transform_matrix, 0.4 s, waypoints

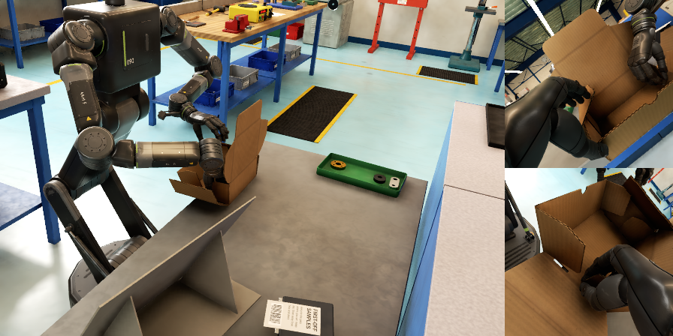R 410 -104 17, 0 -2 -100, -24 97 -2, 0, tips 19 45 121, 20 58 125, 4 54 123, -12 54 122, -28 56 109. L 303 99 96, 62 -20 -76, -73 22 -65, 79, tips 15 0 125, 21 -95 125, 4 -94 125, -13 -95 121, -27 -95 107. Base. Camera 983 -1222 776, -33 83 -46, 91 40 8
right matrix: -0.972 -0.236 0.003 0.410 -0.236 0.971 -0.024 -0.104 0.003 -0.024 -1.000 0.017; gripper: 0.000; thumb: 0.019 0.045 0.121; index: 0.020 0.058 0.125; middle: 0.004 0.054 0.123; ring: -0.012 0.054 0.122; little: -0.028 0.056 0.109
left matrix: -0.292 -0.727 0.621 0.303 -0.957 0.216 -0.196 0.099 0.009 -0.652 -0.759 0.096; gripper: 0.079; thumb: 0.015 0.000 0.125; index: 0.021 -0.095 0.125; middle: 0.004 -0.094 0.125; ring: -0.013 -0.095 0.121; little: -0.027 -0.095 0.107
base: 0.000 0.000 0.000

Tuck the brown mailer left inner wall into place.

right matrix: -0.972 -0.236 -0.003 0.408 -0.235 0.971 -0.036 -0.105 0.012 -0.034 -0.999 0.003; thumb: 0.019 0.064 0.112; index: 0.020 0.043 0.119; middle: 0.005 0.051 0.122
left matrix: -0.390 -0.683 0.618 0.331 -0.921 0.289 -0.262 0.093 0.000 -0.671 -0.742 0.087; gripper: 0.078; thumb: 0.015 0.000 0.124; index: 0.022 -0.093 0.125; ring: -0.013 -0.095 0.122; little: -0.027 -0.096 0.107
